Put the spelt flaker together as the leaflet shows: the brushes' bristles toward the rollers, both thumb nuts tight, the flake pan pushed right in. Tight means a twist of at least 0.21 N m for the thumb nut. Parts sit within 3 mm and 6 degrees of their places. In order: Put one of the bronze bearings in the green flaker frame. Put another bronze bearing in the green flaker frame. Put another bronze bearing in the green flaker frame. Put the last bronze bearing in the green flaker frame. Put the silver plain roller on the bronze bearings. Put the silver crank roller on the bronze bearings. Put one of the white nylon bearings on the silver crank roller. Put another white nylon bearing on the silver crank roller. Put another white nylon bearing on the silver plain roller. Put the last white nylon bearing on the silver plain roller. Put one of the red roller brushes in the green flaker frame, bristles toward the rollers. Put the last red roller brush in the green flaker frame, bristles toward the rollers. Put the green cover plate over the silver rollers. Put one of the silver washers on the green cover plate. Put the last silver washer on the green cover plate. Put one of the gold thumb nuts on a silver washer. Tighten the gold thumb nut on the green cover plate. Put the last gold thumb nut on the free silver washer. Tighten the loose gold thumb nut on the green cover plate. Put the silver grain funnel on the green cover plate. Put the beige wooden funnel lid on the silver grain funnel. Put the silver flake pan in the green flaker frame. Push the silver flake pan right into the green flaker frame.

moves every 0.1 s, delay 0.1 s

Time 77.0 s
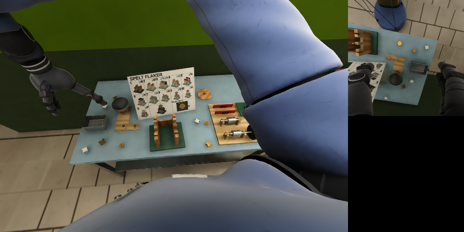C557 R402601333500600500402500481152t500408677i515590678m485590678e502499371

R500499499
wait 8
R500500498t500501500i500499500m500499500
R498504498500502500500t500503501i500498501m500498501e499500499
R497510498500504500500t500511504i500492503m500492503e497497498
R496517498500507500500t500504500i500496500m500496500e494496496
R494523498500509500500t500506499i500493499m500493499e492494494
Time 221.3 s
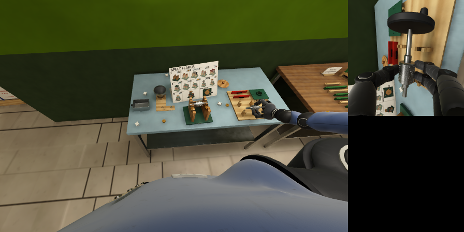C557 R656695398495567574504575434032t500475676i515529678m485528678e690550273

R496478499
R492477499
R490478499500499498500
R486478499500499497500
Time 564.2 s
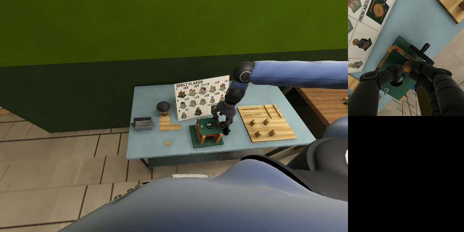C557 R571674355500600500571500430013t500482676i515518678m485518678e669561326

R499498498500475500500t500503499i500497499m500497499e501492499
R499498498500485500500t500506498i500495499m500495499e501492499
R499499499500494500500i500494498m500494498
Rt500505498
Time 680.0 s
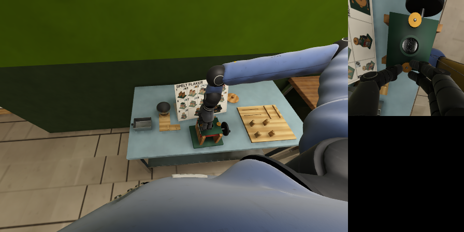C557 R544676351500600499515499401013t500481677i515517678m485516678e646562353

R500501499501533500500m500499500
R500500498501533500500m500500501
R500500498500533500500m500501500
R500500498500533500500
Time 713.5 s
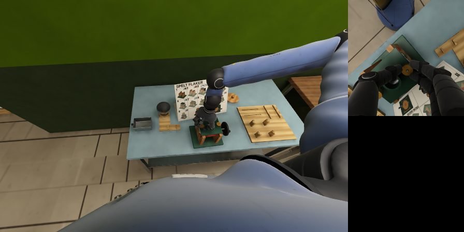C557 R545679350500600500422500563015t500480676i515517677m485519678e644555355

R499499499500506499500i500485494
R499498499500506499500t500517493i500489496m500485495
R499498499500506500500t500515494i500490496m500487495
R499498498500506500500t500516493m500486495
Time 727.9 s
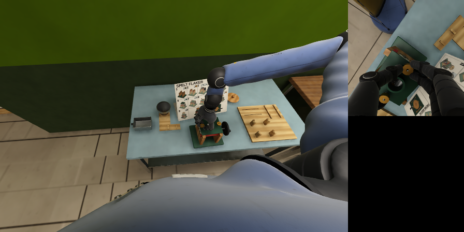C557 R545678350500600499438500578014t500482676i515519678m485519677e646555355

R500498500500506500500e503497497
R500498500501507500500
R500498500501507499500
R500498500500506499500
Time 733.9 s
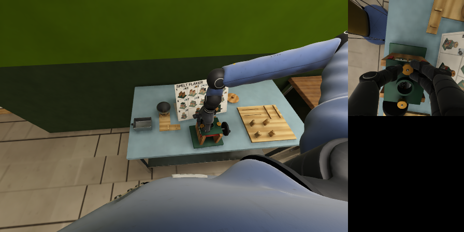C557 R545679350500600499481501598014t500482676i515518678m485519677e645556355

R501498500500505500500
R501498500500506500500
R501497500500506499500
hold
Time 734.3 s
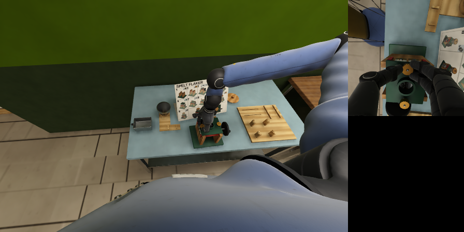C557 R545679350499600499488501599014t500482676i515518678m485519677e646557355

R501498500
hold
hold
R499499499500500500500
hold
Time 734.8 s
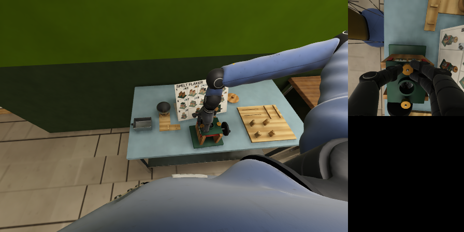C557 R545679350500600499490501600014t500482676i515518677m485519677e645557355

hold
hold
R499499499500500500500
hold
hold
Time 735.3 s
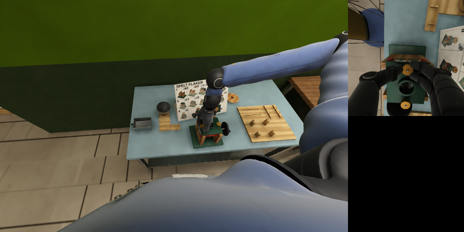C557 R544679350500600499489501599014t500482676i515518677m485519677e645557355

hold
R499499499500500500500
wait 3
Rt500523488i500484494m500480492
Rt500509496i500494498m500492497
Rt500499500i500501500m500501500
Rt500498500i500502500m500502500
Rt500498500i500503500m500503500
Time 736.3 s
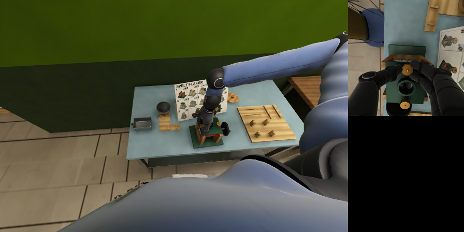C557 R544679350499600499489501599016t500480676i515519678m485520678e645557355

Rt500497500i500504500m500504500
Rt500494500i500506500m500506500
Rm500504500
hold
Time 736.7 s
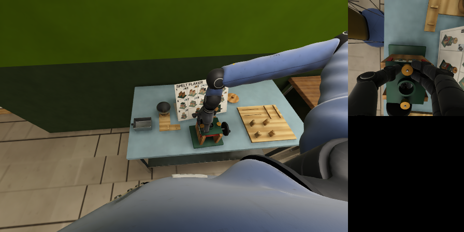C557 R544679350499600499489501599024t500476676i515523678m485524678e645557355

hold
hold
R500498499500495499500
R501497500500487499500
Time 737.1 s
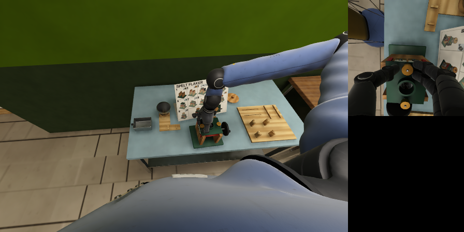C557 R544679350500600499488501599031t500473676i515526678m485526678e645557355

R501497500500474500500
R500498499500464500500e505498497
R500499499500464500500e503497498
R500499500500468500500e504498497
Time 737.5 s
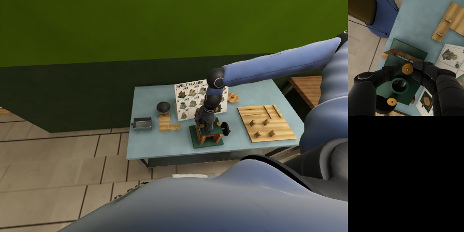C557 R545678350500600499449501586031t500473676i515526678m485526678e645556355

R499499500500476500500e504499497
R499499499501483500500e504500497
R499498499501491500500
R499498498500497500500
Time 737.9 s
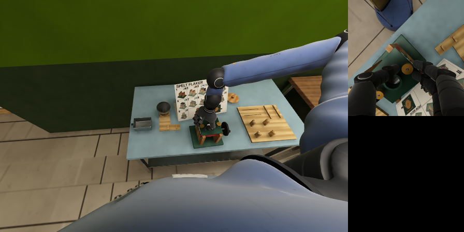C557 R545678351500600500424500565031t500473676i515526678m485526678e645555355

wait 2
R499499498
R498499497t500503500i500497500m500497500
Rt500504500i500496500m500496500
hold
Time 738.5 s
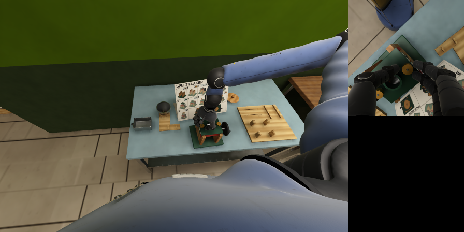C557 R545678350500600499423500564030t500473676i515526678m485526678e645555355

Rt500504500i500496500m500496500
Rt500504500i500496500m500496500
Rt500504500i500496500m500501500
Rt500504500i500496500
Rt500504499i500497499m500496499
Rt500514494i500489496m500487496
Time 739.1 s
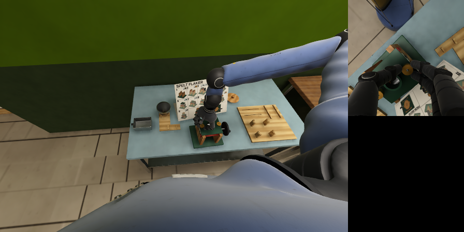C557 R545678350500600499423500564019t500480676i515520678m485522678e645555355

R499499499t500516493i500487495m500485496
Rt500518492i500485494m500485495
Rt500519492i500485494
Rt500520491i500484494m500485495
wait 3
R499499499500502500500
R499499499500505500500
R499498499500506500500
R499498499500506500500
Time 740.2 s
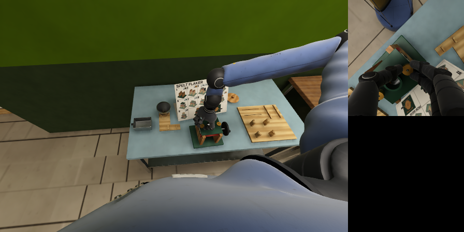C557 R545678350500600499426500567015t500481676i515518677m485520677e645555355

R499498499500506500500
R499498499500506500500t500522490i500483494m500482494
R499498499500506499500t500525488i500481492m500480492
R499498499500506499500t500528486i500479491m500478491
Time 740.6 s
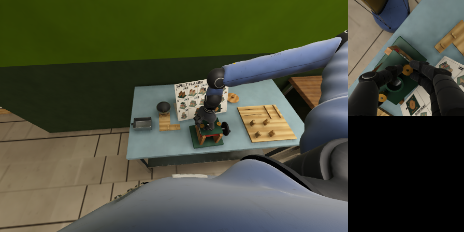C557 R545678350500600499432500573015t500481676i515517677m485520678e645556355

R500499499500506500500
R500498499500506500500t500527486i500480491
R500498499500506500500
R500499500500506500500
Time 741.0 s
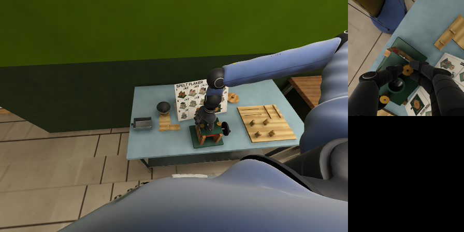C557 R545678350500600499438501579014t500482675i515516677m485520678e645556355

hold
R500498500501503499500
R500498500500503499500
R500498500500503500500
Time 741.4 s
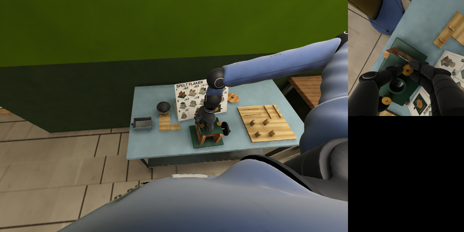C557 R545678350500600500443500582014t500482675i515516677m485520678e645556355

R501498500500503500500
hold
R500498500500502499500
R500498500500503499500i500481492m500476490
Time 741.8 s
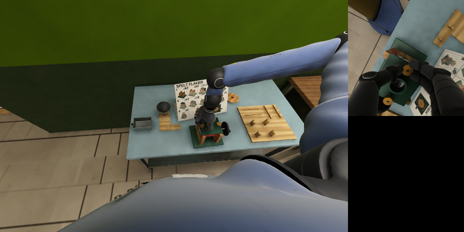C557 R545678350500600499445500584014t500482675i515516677m485520678e645556355

R501498500500503500500
R501498500500503500500
R501498500500503500500
R501499500500503499500e503498498
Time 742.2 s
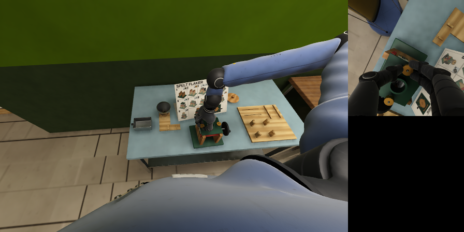C557 R545678350500600499448501585014t500482675i515516677m485520678e645557355

R501499500501503499500e502496499
R501498500501503500500
R501498500500503500500
hold
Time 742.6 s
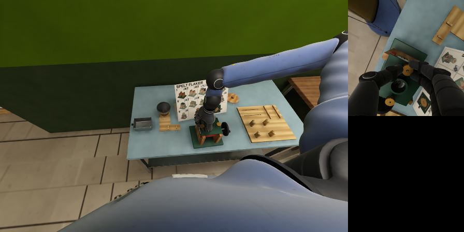C557 R545679350500600500450500587013t500482675i515516677m485520678e645557355

R501498500500503499500
hold
R501498500500503500500
R501498500500503500500
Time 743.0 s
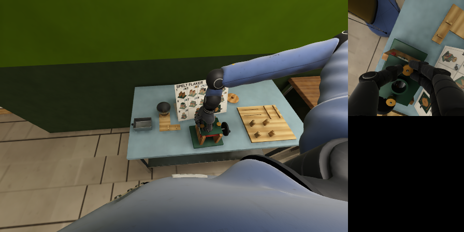C557 R545679350500600499453501588013t500482675i515516677m485520678e645557355

R501498500500503500500
R501498500500503499500
R501498500500503499500
R501498500500503500500
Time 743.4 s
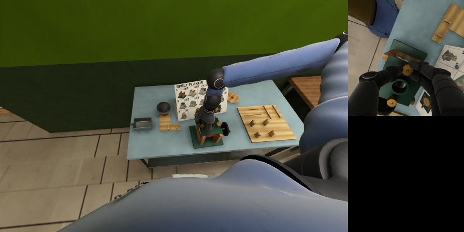C557 R545679350500600499455501589014t500482675i515516677m485520678e645557355

R501498500500503500500
R501498499500503499500
R499499499500500500500
hold
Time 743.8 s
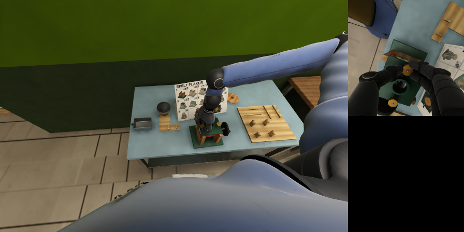C557 R545679350500600499458501591013t500482675i515516677m485520678e645557355

hold
hold
hold
R500499499500502500500
R500499499500504500500i500483493
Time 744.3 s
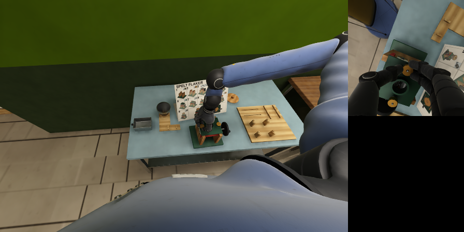C557 R544679350499600499457500590013t500482675i515515677m485520678e645557355

R500499499500505500500
R500499499500506500500
R500499499500506499500
R500499499500505499500
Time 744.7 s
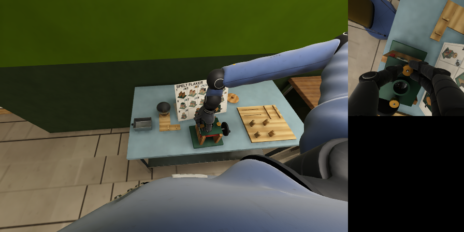C557 R544679350499600499462500592013t500482675i515515677m485521678e645557354

R500499499500504500500
R501498499500503500500
R501498499500503500500
hold
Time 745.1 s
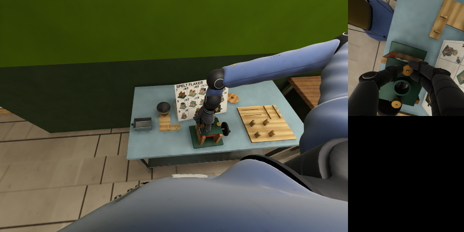C557 R544679350499600500466500594013t500482675i515515677m485521678e645557355

R500499499500503499500
hold
R501498499500503500500
Rt500526487m500475489
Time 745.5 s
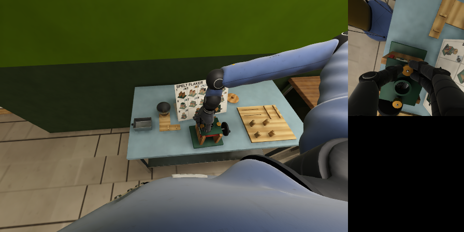C557 R544679350500600500468500595013t500482675i515515677m485521678e645557355

R501499499500503500500
hold
R500499499499503499500
hold
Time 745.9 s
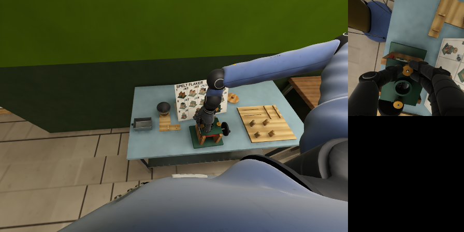C557 R544679350499600500471500596013t500482675i515515677m485521678e646558354

R501499499500503500500
R501499499
R501499499500503499500
hold
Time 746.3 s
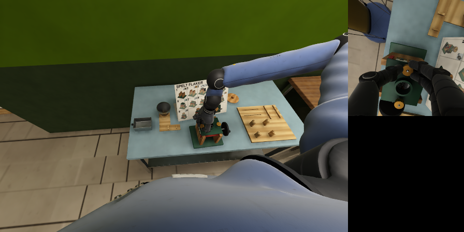C557 R544679350499600499473500596013t500482675i515515677m485521678e646558354

R501499499500503500500
R501498499500503500500
R501499499500503500500
R501499499500504499500
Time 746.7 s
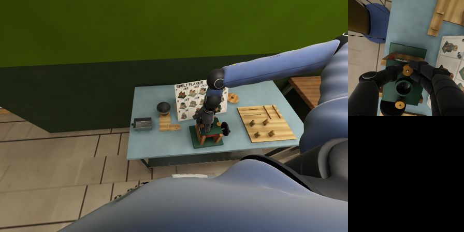C557 R544679350499600500475500597013t500482675i515515677m485521678e646558354

hold
hold
R499499499500500500500
hold
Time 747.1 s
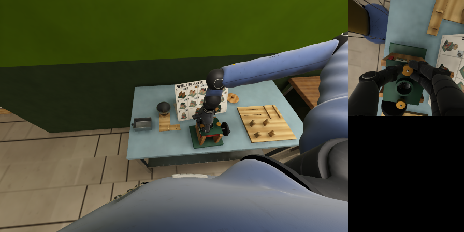C557 R544679350500600500478500597013t500482675i515515677m485521678e645558355

hold
hold
R499499499500500500500
hold
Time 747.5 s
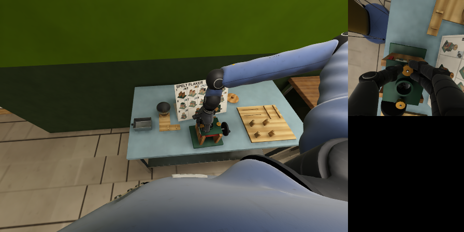C557 R544679350499600500477500597013t500482675i515515677m485521678e645558355

hold
Ri500485493m500474488
Rt500525488i500485494m500475489
Rt500512495i500493497m500488495
Rt500499500i500500501m500500501
Rt500498500i500502500m500501500
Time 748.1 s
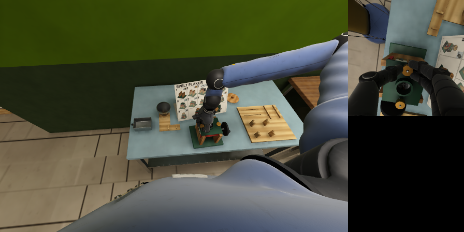C557 R544679350499600500476500597014t500481676i515515677m485521678e645558355

Rt500498500i500503500m500503500
Rt500497500i500504500m500504500
Rt500495500i500509500m500505500
Rt500494500i500510501
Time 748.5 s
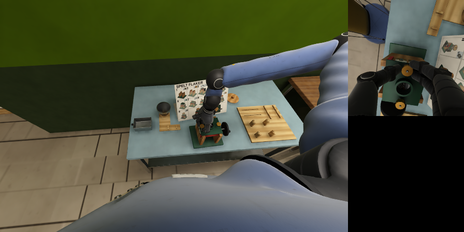C557 R544679350499600500477500597022t500478676i515518677m485525678e645558355

Rm500501500
Rt500498501i500503501m500499500
hold
R499496499500501500500
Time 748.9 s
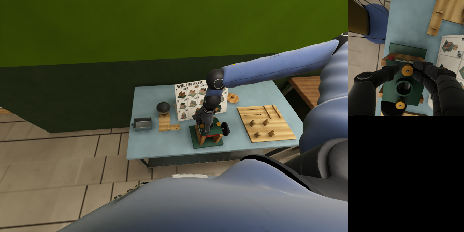C557 R544679350499600500477500597032t500472676i515527678m485527678e645558355

R501492499500502500500
R501492499
R500495498500501499500
hold
